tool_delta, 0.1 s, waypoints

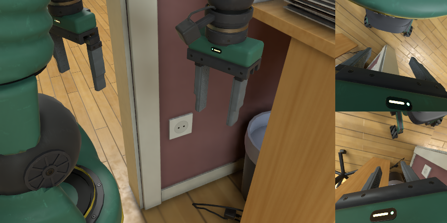R 90 329 426, 0 100 -1, -78 1 63, 56. L -191 331 557, 1 100 2, -80 -1 60, 110. Base. Camera 981, 0 61 79, 100 0 0

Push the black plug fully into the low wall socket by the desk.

R500500503500500500500 L500500504500499501500 B500499500
